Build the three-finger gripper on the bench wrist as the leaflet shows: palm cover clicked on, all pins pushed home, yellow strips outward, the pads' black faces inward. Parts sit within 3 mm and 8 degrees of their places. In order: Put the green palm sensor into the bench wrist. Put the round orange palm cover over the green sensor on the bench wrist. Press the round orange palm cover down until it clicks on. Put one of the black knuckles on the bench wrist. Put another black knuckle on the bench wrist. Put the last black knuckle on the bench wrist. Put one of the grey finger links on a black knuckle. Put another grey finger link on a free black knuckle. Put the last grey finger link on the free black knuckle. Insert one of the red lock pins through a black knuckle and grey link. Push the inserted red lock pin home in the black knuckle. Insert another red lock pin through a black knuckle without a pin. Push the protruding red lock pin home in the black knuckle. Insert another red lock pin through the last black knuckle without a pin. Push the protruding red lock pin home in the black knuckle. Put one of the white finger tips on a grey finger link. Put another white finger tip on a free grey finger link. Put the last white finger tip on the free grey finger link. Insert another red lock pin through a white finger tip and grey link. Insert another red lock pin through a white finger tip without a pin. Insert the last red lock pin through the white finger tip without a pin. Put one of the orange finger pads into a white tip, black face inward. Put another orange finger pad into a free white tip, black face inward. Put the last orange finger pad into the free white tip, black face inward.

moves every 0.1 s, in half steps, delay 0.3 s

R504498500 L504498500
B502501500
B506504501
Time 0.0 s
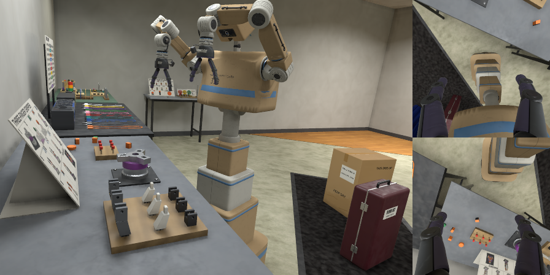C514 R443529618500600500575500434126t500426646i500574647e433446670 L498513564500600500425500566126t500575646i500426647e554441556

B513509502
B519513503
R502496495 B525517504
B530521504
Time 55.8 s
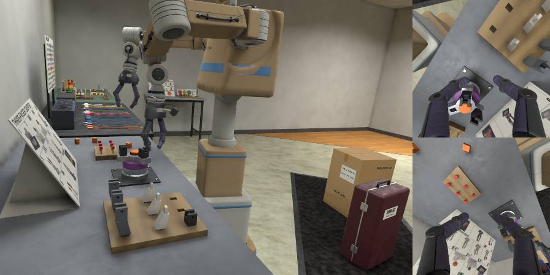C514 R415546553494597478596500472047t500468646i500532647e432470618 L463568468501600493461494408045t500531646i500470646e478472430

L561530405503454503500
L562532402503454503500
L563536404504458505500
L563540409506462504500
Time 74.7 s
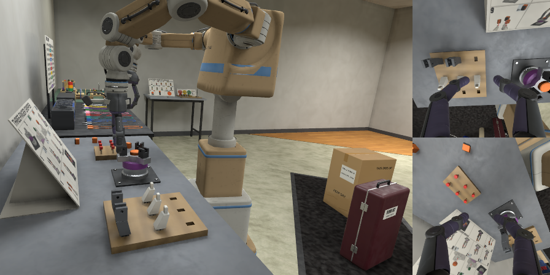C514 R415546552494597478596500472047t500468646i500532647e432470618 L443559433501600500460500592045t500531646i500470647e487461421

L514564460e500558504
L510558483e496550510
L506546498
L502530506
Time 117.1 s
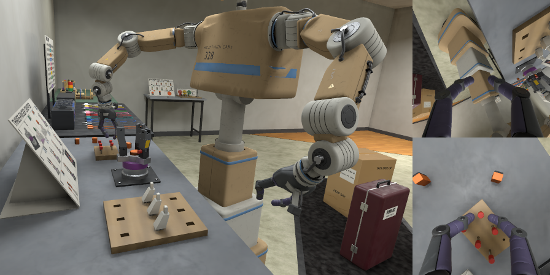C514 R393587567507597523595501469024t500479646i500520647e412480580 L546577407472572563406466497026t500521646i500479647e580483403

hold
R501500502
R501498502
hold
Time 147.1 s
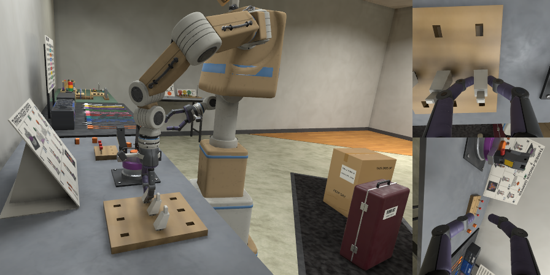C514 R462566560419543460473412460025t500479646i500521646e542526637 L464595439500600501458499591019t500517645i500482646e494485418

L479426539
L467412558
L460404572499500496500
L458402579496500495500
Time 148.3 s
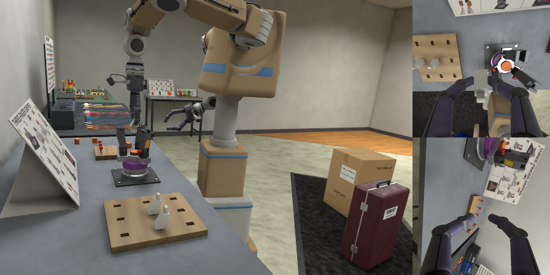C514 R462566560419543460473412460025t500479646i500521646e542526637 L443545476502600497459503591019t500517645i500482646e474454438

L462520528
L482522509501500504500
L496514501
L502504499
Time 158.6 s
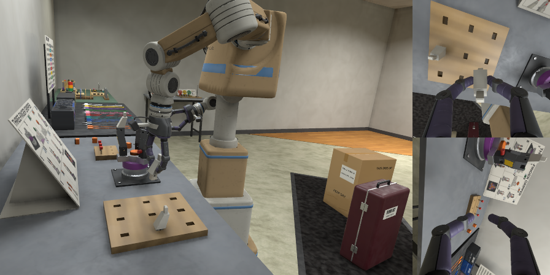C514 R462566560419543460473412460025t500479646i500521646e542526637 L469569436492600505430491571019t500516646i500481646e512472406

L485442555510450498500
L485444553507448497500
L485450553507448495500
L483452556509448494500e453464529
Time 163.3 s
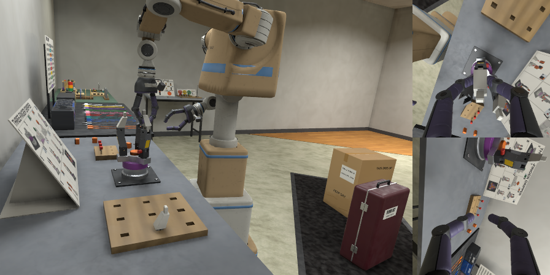C514 R462566560419543460473412460025t500479646i500521646e542526637 L450549487500600500442500419019t500516646i500481646e470456445

L503508501
L503504501
hold
Lt500475488i500537480
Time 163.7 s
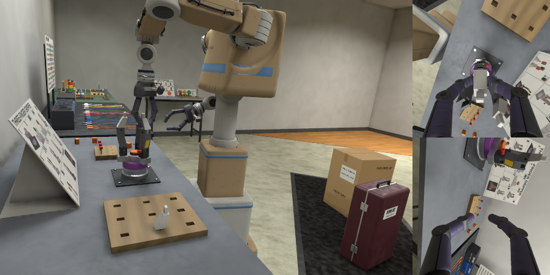C514 R462566560419543460473412460025t500479646i500521646e542526637 L449552487500600500442500419019t500516646i500481646e470458445

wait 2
Lt500487495i500520492
Lt500500499i500501500
L502500499t500502500i500498500
Lt500504500i500496500
L503500501t500511500i500490500
Lt500514500i500488500
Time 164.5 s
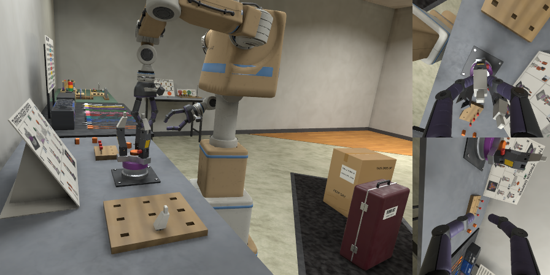C514 R462566560419543460473412460025t500479646i500521646e542526637 L449552487500600500442500419021t500517646i500480646e470458445

Lt500509500i500493500
Lt500503500i500498500
L502488499
L502472499
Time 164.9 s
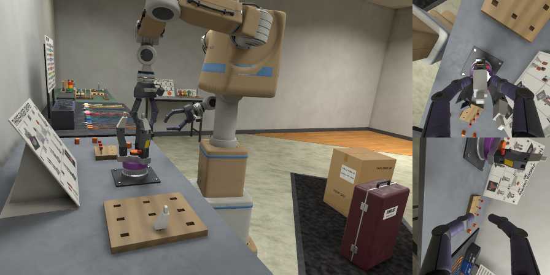C514 R462566560419543460473412460025t500479646i500521646e542526637 L449553487500600500442500419040t500528646i500472646e470458445

L504458499
L507448495499500498500e510456498
L515454477497496497500e517450489
L529472443493492498500e527462470
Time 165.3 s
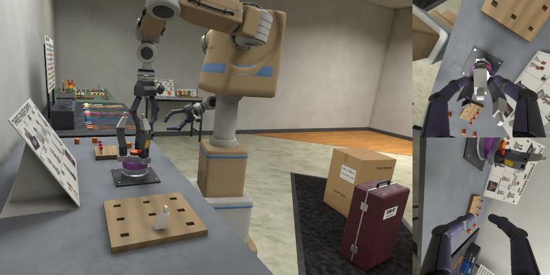C514 R462566560419543460473412460025t500479646i500521646e542526637 L449550487500600500442500419046t500531646i500469646e470456444

L538494412488488498500
L540514396486484497500
L538528388485480500500
L535540387483476500500
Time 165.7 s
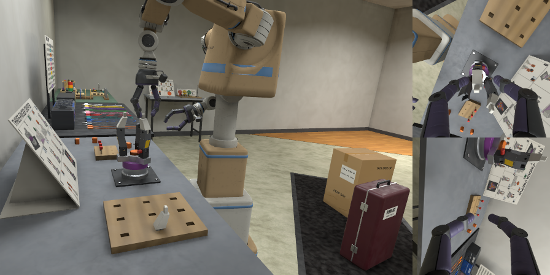C514 R462566560419543460473412460025t500479646i500521646e542526637 L453541481501600497444498417045t500531646i500469646e475447440

L532550391484472502500e535528452
L526554393486468503500e537536453
L526558393490464506500e548548447
L530562398492460507500
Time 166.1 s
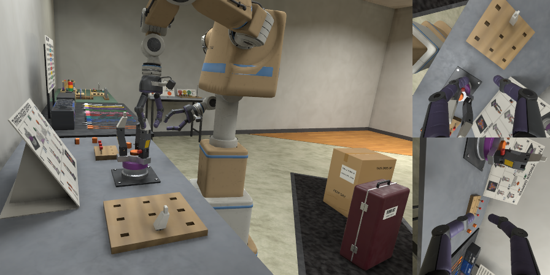C514 R462566560419543460473412460025t500479646i500521646e542526637 L460548457502599487457489410045t500531646i500469646e482451428

L534564396497454510500
Re499500498 L534560396504452511500e589556443
L540560400511450511500e600558449
L549564405515446511500e597548462
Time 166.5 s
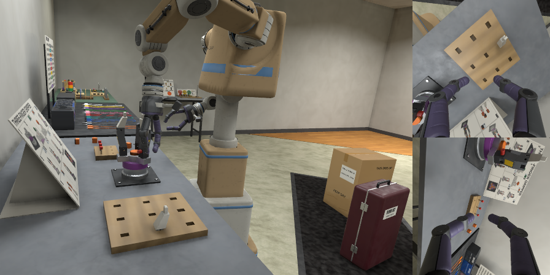C514 R462566560419543460473412460025t500479646i500521646e542526637 L466561433504598481483482403045t500531646i500469646e493460416

L543564425518450512500e575542477
L529564454516462509500e542534492
L516562476513474506500e507530502
L506558493
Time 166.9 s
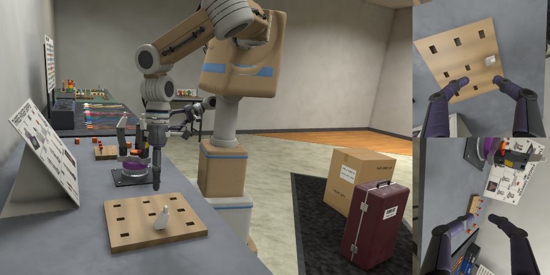C514 R462566559419543460473412460025t500479646i500521646e542526637 L475576411504599490522489403045t500531646i500469646e512472406

L503546501
L501532504499500503500
L501520502
hold
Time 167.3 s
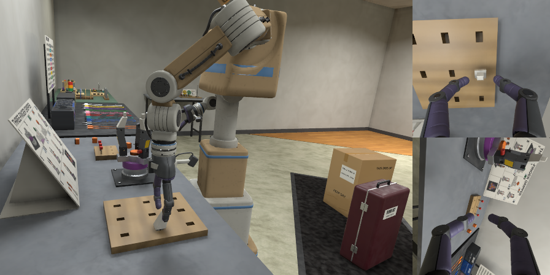C514 R462566560419543460473412460025t500479646i500521646e542526637 L479590404501600500542499409045t500531646i500469646e515479406

hold
hold
hold
hold
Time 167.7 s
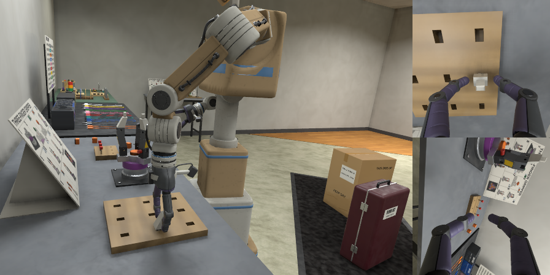C514 R462566560419543460473412460025t500479646i500521646e542526637 L479595404501600500542499409045t500531646i500469646e513482407

L500496504
hold
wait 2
L502494499t500489500i500511500
L502492499
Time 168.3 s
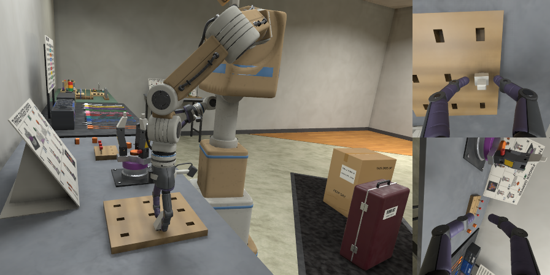C514 R462566560419543460473412460025t500479646i500521646e542526637 L479595404500600500542499409045t500531646i500469646e513482407

Lt500488500i500511500
L501496502t500498499i500504499
Lt500489496i500517494
Lt500479491i500531485
Lt500472486i500539478
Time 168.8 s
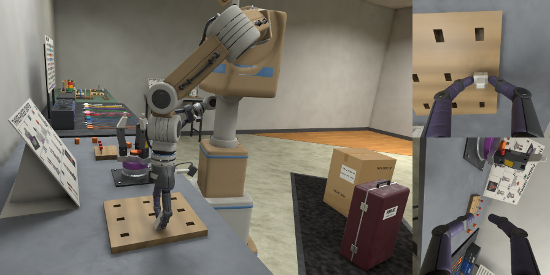C514 R462566560419543460473412460025t500479646i500521646e542526637 L479595404500600500542499409024t500520646i500479646e514482407

L501494502
L501482502t500473486i500538478
L501468504501502502500
L504456509503506501500
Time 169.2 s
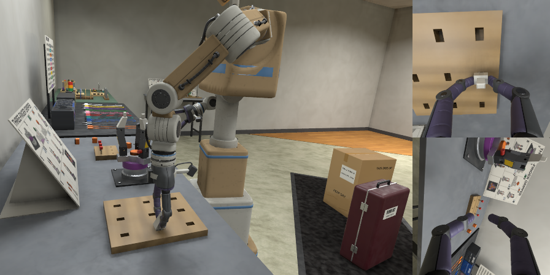C514 R462566560419543460473412460025t500479646i500521646e542526637 L479595404500600500542499409019t500518645i500482645e514482407

L507446519506510500500
L510430541515522500500
L511418565522534502500
L511414582525544503500
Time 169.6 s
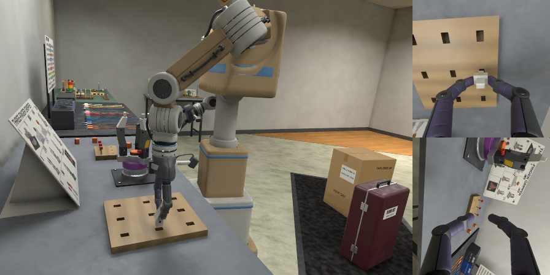C514 R462566560419543460473412460025t500479646i500521646e542526637 L479588405500600501539501408018t500517645i500482645e517478405

L507418590526548505500
L498422598527552509500
L490426601526554511500
L485432605522556513500e481480501
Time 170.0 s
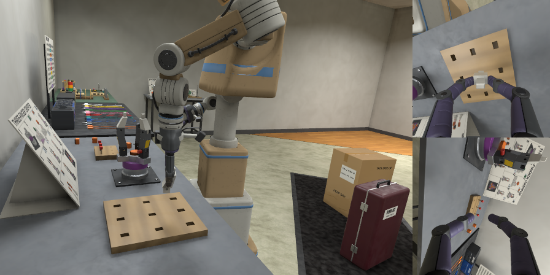C514 R462566560419543460473412460025t500479646i500521646e542526637 L481571419500599516513516402018t500517645i500482645e525472403

L481434609519558516500e468478506
L473436612516558518500e452480510
L469442611510558520500e439482514
L465448608506558521500e428480520
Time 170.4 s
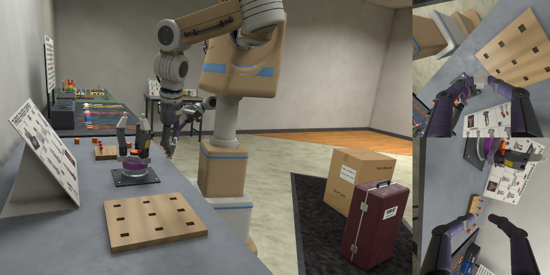C514 R462566560419543460473412460025t500479646i500521646e542526637 L478555442501595532471531410018t500517645i500482645e526468402

L459450609501558523500e412470533
L455454610496558523500e397462549
L450458612489558522500e382462570
L438466610484558519500e374460599
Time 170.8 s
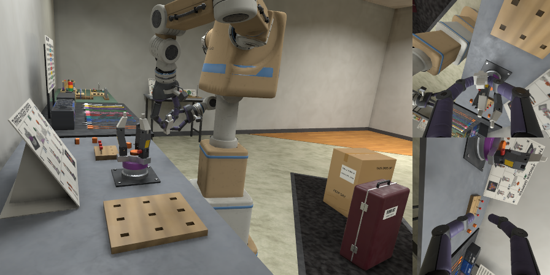C514 R462566560419543460473412460025t500479646i500521646e542527637 L471544465502593537431528433018t500517645i500482645e512463406

L430476605479556517500e382460620
L423490599474552515500e395462643
L423504588473548513500e415472656
L436522566473542508500
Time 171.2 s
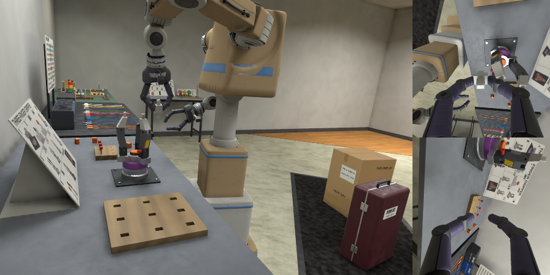C514 R462566560419543460473412460025t500479646i500521646e542526637 L458536489502596527406511469018t500517645i500482645e487454422

L453538544477532507500
L474538521484520504500
L489528504491512504500
L498514494494506502500
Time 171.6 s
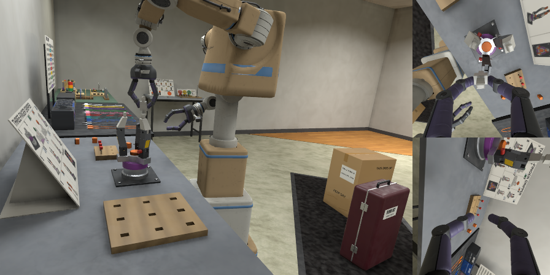C514 R462566560419543460473412460025t500479646i500521646e542526637 L443539506501600507400501502018t500517645i500482645e468448454

L502504495
L503498497501500502500
L502498499
L502498499
